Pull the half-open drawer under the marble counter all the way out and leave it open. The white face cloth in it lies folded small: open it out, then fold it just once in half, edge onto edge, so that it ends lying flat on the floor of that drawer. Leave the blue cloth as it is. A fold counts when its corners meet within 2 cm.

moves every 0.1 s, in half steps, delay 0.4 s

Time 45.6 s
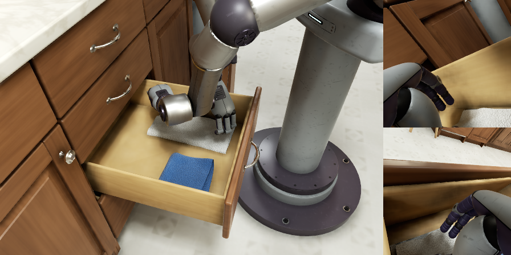C544 R518664423498599515535514407036t516526637i525577638m506578638r486577633 L470663441486593535534538414035t517474637i525423638m505422638r486422634

R499424504489530503500 L506426483473496491500
R499426504487530501500 L508428484474498489500
R501424504487530501500 L508426484472498489500
R501430504489528501500 L508432486474498489500
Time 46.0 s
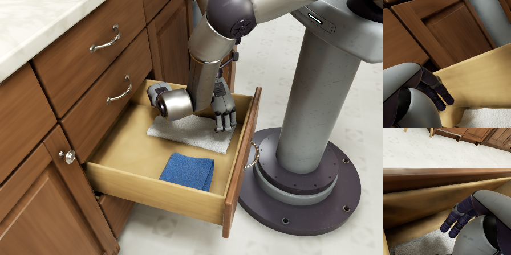C544 R518657424499599512526512404036t516526637i525577638m505578638r486577633 L470656439488595527536530412035t517474637i525423638m505422638r486422634

R501456502494518500500 L506458491484498492500
hold
R500500500500500500500 L502500501
hold
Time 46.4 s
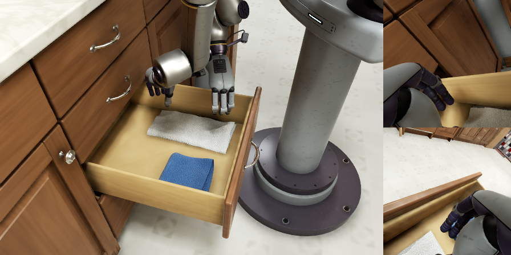C544 R518642424498600503504503400036t516526637i525577638m506578638r486577633 L472641435494599509540511409035t517474637i525423638m505422638r486422634

hold
hold
hold
hold
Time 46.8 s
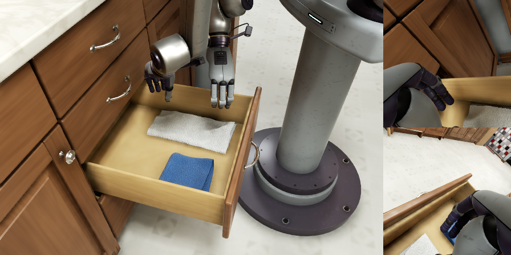C544 R518640424498600502502502400036t516526637i525577638m505578638r486577633 L473640434496600506540507409035t517474637i525423638m505422638r486422634

hold
hold
hold
hold
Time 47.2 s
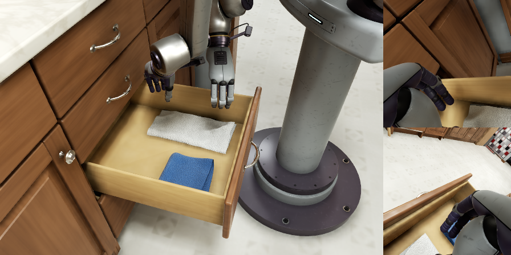C544 R518640424498600502502502400036t516526637i525577638m506578638r486577633 L473640434496600506540507409035t517474637i525423638m506422638r486422634

hold
hold
hold
hold
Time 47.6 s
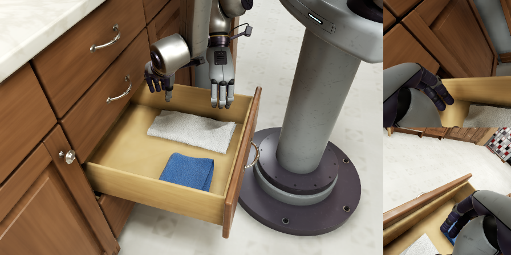C544 R518640424498600502502502400036t516526637i525577638m505578638r486577633 L473640434496600506540507409035t517474637i525423638m506422638r486422634

done
